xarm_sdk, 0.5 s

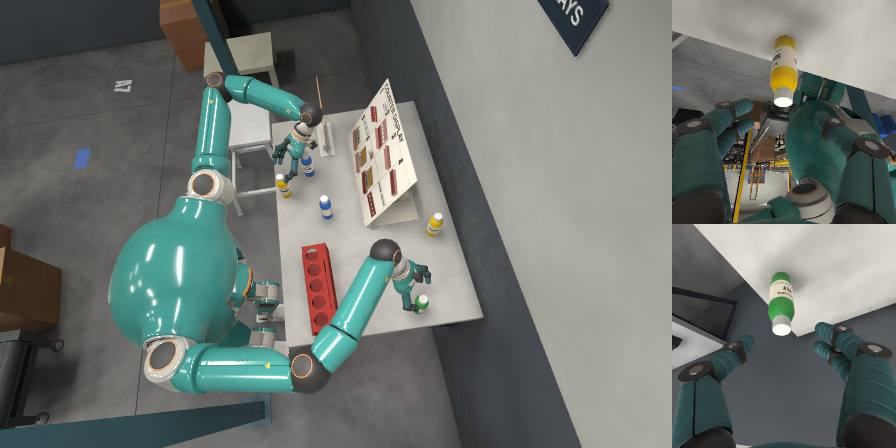R 669 -38 972, 44 -17 -88, 35 94 0, 67, tips 0 -43 146, 12 42 147, -12 42 147. L 245 392 973, -53 -26 -81, 43 -90 1, 68, tips 0 43 146, 12 -42 147, -12 -42 147. Base. Camera 516 -282 1928, -8 43 -90, 100 1 -8
right.set_servo_cartesian([669.4, -38.3, 971.7, -179.7, 28.1, 159.6])
right.set_gripper_position(453)
right.move_thumb(0.0, -42.7, 145.5)
right.move_index(11.5, 41.6, 146.6)
right.move_middle(-11.5, 41.6, 146.8)
left.set_servo_cartesian([245.0, 392.1, 972.8, 179.5, 36.0, 25.2])
left.set_gripper_position(456)
left.move_thumb(0.0, 43.0, 145.8)
left.move_index(11.5, -41.7, 146.9)
left.move_middle(-11.5, -41.8, 146.6)
base.move(0.0, 0.0, 0.0)

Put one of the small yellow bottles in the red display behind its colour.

right.set_servo_cartesian([668.8, -38.1, 971.1, -179.8, 28.1, 159.4])
right.set_gripper_position(457)
right.move_thumb(0.0, -43.0, 145.5)
right.move_index(11.5, 42.0, 146.7)
right.move_middle(-11.5, 42.0, 146.8)
left.set_servo_cartesian([243.1, 394.1, 962.5, 179.9, 36.2, 24.6])
left.move_thumb(0.0, 42.2, 145.8)
left.move_index(11.5, -40.9, 146.9)
left.move_middle(-11.5, -41.0, 146.6)
